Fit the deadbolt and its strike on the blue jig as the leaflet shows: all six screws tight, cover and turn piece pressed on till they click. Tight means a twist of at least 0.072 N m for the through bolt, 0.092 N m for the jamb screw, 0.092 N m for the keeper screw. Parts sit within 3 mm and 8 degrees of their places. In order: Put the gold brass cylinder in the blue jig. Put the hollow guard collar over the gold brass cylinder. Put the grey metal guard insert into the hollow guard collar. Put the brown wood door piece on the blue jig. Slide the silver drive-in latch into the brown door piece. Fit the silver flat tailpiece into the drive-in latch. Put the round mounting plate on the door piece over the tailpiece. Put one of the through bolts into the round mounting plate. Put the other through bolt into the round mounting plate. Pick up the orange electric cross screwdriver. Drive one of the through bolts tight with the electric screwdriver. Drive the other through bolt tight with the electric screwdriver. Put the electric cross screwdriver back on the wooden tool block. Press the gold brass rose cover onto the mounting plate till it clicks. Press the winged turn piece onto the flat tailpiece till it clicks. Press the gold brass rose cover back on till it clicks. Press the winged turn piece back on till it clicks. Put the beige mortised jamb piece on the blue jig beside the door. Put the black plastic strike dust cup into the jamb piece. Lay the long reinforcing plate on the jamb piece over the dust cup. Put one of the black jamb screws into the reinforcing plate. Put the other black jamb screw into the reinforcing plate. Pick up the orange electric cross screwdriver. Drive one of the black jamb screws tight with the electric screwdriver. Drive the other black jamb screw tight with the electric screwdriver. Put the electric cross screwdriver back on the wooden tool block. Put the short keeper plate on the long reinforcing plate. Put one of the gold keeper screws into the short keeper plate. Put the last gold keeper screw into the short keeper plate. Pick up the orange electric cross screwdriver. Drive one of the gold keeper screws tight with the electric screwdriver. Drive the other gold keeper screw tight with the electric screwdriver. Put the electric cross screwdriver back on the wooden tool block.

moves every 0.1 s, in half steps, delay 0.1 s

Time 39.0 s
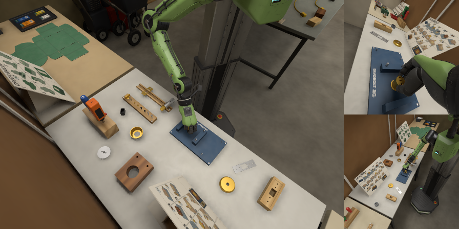C558 R524692351505600496521495402019t513528624i522564625m505561625r490543555e484604429

R500502500
hold
hold
R500502500t505530489i499481493m500489495
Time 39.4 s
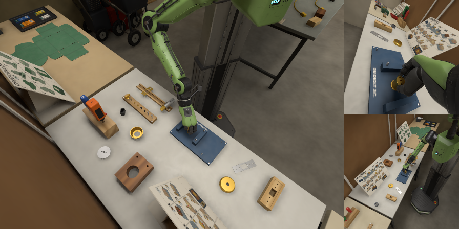C558 R524692351505600496521495402019t512528624i522564625m505561625r490543555e484605429

Rt502513497i500492498m500495498
Rt500499500i499501500m500501500
Rt500498500i499502500m500502500
Rt500497500i499503500m500503500
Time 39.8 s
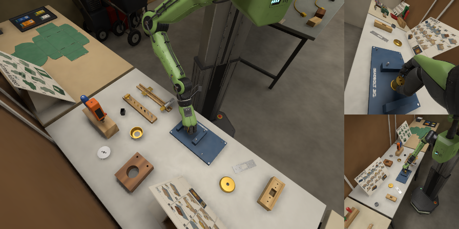C558 R524692351505600496521495402022t512527624i523566626m505562625r490543555e484605429

Rt500497500i499503500m500504500
Rt501491500i500510500m500511500r500498504
Rt502492500m501511500r500497506
Ri501506500r500497507
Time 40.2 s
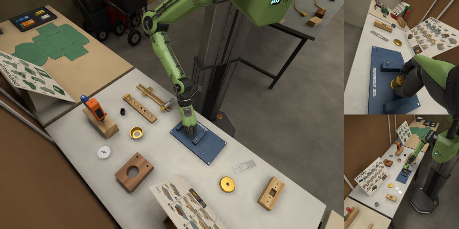C558 R524693351505600496521495402036t513521624i522573626m505571625r490542557e484605429

Rt502498500r500499506
Ri501500500r500500504
Rt501500500r500500503
hold
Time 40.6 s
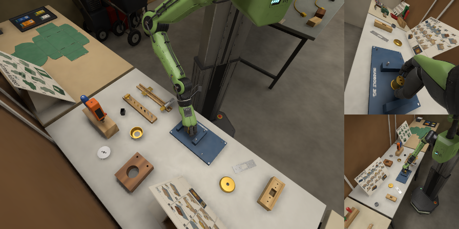C558 R524693351505600496521495402044t515517624i523576626m506576625r490540565e484605429

Rr500500501
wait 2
R500494500
R500486500
R500474500503500501500
R502466499504500501500
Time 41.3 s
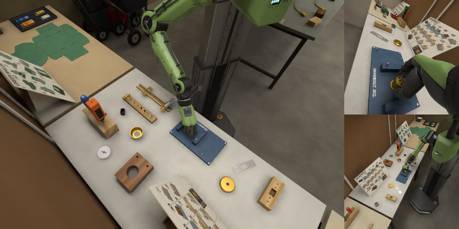C558 R524691351505600497521496402044t515517624i524576626m506576625r490540566e481603428

R501468502
R500476500502498499500
R500486500
hold
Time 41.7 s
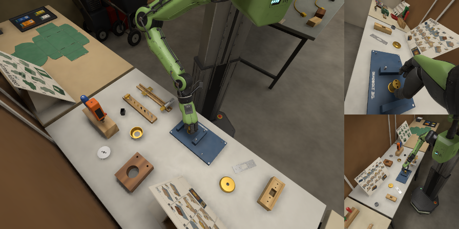C558 R524685351505600499522498403044t515517624i524576626m506576625r490540566e477598424

hold
R498496492497498499500t500498500i500502500m500503500
R493490485497494499500t500490500i500511500m500511500
R476488476496488499500t500481500i500519500m500519500
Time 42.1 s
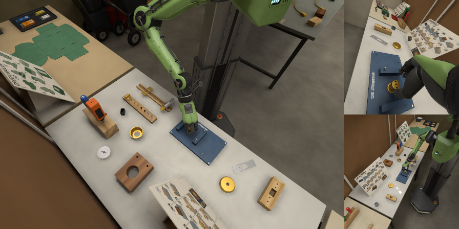C558 R524684351505600498523497403045t515517624i524577626m506576625r490540566e477598424

R459490471496484501500t500482500i500517499m500517499
R440490469499478503500t500489500i500510499m500510500
R428492470504476505500
R417492470506478506500
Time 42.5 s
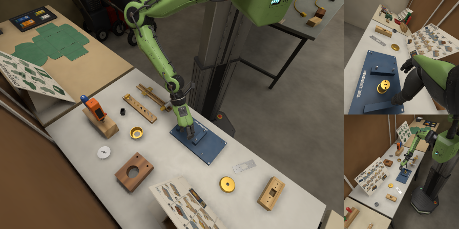C558 R514682344505600498536496407084t515497624i524596625m506596625r490540566e467584408

R413494469507480508500
R406494469509484508500
R404492470509490508500
R405492471509498508500
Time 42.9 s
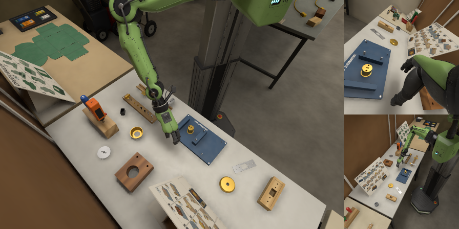C558 R498681339500600503547503412085t515497624i524597625m506597626r490540566e464573395

R426496479
R463498491503502503500
R491500499501502502500
hold
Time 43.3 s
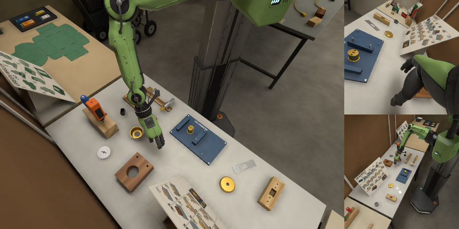C558 R483680334497600507548508413085t515497624i524597625m506597626r490540566e464568388

hold
hold
hold
R495500504502502499500
R492500507503504497500
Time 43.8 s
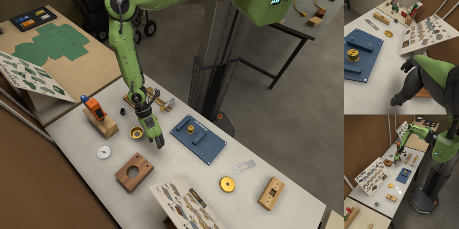C558 R483680335496600507547508412085t515497624i524597625m506597626r490540566e464568388

R484504509503510495500
R476510510499514492500
R469512510496516489500
R467512508494516487500
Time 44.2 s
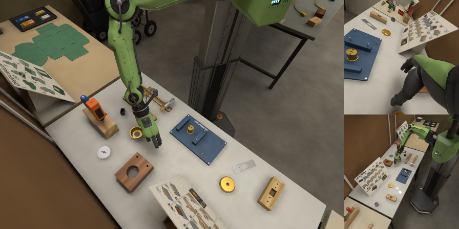C558 R479681336502600508541507409085t515497624i524597625m506597626r490540566e464570392

R462510506493518485500
R456508506493518483500
R451508511493518485500
R449512516494518489500
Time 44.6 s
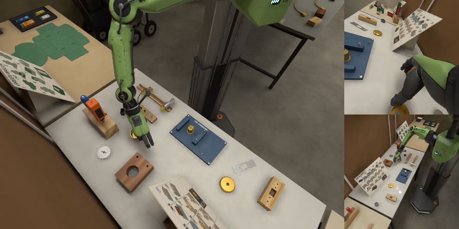C558 R471683337514599503530499404085t515497624i524597625m506597626r490540566e465577398

R450520526497518497500
R453526536501518502500
R462528539502516506500
R471526534504514507500
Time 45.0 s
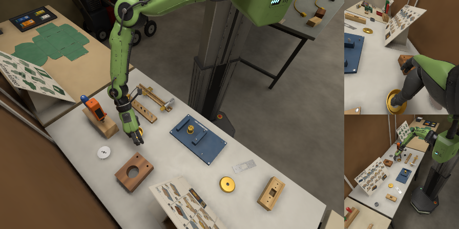C558 R462687342516599500518497402085t515497624i524597625m506597626r490540566e466582403

R481520527504510507500
R489514518504506505500
R495506510
hold
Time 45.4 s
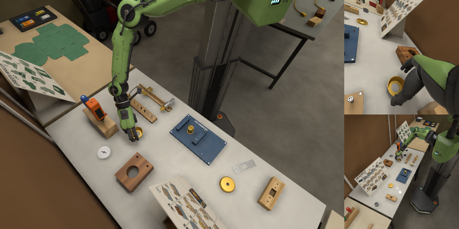C558 R457691349512599501511500401085t515497624i524597625m506597626r490540566e467585407

hold
hold
R502504499499502503500
R500510500499504504500
R500512500500506506500
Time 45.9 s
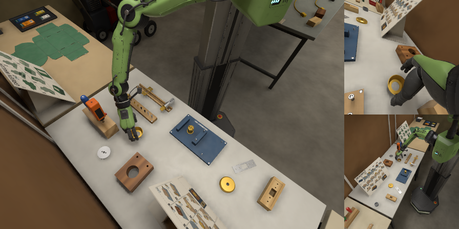C558 R457692349511599501510500401085t515497624i524597625m506597626r490540566e468585407

R500514500500506506500
R500516500499504509500
R502516499499504509500
R502516499499506509500
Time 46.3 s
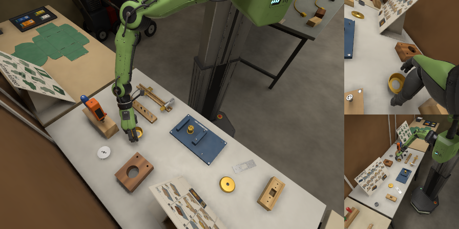C558 R456695349506600500507500400085t515497624i524597625m506597626r490540566e469588409

R502516499500506506500
R502516499500504506500
R502514499500504506500
hold
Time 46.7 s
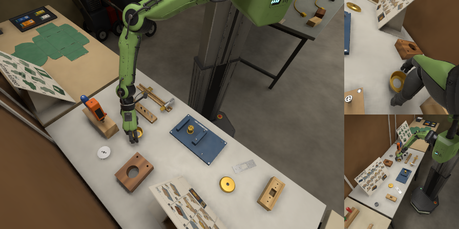C558 R457698349501600500503500400085t515497624i524597625m506597626r490540566e470591410

R500502500
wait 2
Rt500505500i500494500m500496500
hold
Rt500504500i500494500m500496500
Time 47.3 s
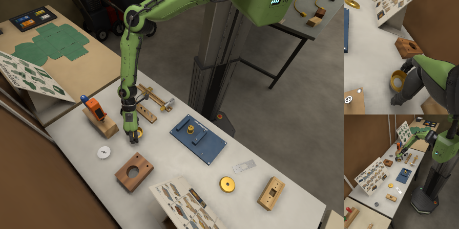C558 R456699349500600500502500400080t515499625i524594625m506595626r490540566e471591410

Rt500504500i500494500m500495500
Rt500504500i500494500
Rt500504500i500494500m500495500
Rt500504500i500494500m500495500
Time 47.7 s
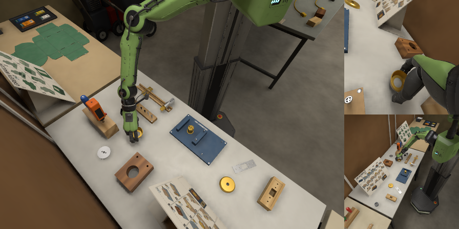C558 R456699349500600500502500400068t515504624i524586625m506589626r490540566e471591410

Rt500504500i500494500m500495500
Rt500504500i500495500m500495500
Rt500504500i500495500m500495500
Rt500499500i500500501m500495500
